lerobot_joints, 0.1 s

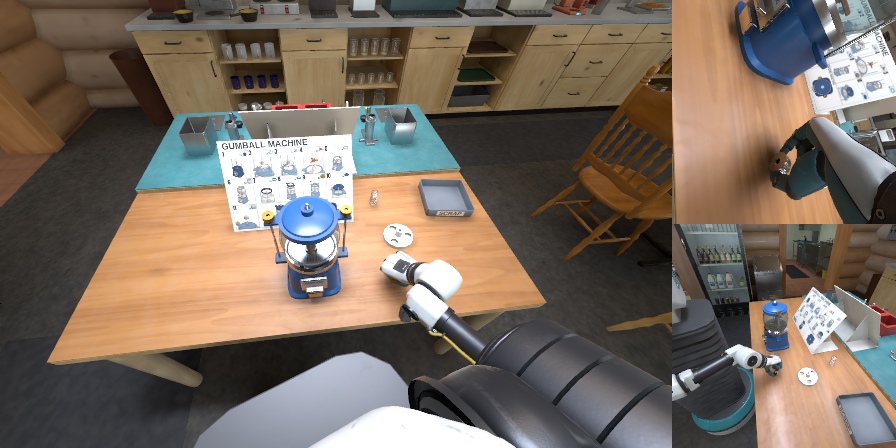R joints -28 33 119 15 -46 -9, 333 -359 23, 13 -30 -95, 91 41 0, 14, tips 16 27 124, 15 66 125, 6 45 62, -10 43 56, -22 42 51. Torso joints 335. Base. Head -25 48. Camera 82 -38 711, 57 -28 -77, -42 -91 2
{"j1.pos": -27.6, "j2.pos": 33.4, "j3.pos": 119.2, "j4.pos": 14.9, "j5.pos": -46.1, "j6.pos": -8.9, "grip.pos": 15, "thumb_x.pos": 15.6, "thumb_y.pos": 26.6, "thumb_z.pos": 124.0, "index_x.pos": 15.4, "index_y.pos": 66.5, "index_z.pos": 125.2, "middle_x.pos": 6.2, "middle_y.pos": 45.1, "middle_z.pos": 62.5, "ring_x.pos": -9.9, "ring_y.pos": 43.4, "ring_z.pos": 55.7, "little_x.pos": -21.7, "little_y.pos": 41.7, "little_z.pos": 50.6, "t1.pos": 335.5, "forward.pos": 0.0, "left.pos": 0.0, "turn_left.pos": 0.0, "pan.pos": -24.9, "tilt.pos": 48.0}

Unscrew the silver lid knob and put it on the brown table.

{"j1.pos": -27.5, "j2.pos": 34.1, "j3.pos": 119.0, "j4.pos": 16.1, "j5.pos": -45.9, "j6.pos": -8.7, "grip.pos": 18, "thumb_x.pos": 14.6, "thumb_y.pos": 23.6, "thumb_z.pos": 124.0, "index_x.pos": 15.4, "index_y.pos": 69.5, "index_z.pos": 125.2, "middle_x.pos": 6.2, "middle_y.pos": 44.3, "middle_z.pos": 63.0, "ring_x.pos": -10.0, "ring_y.pos": 43.7, "ring_z.pos": 55.5, "little_x.pos": -21.1, "little_y.pos": 41.3, "little_z.pos": 50.9, "t1.pos": 335.5, "forward.pos": 0.0, "left.pos": 0.0, "turn_left.pos": 0.0, "pan.pos": -24.8, "tilt.pos": 48.1}
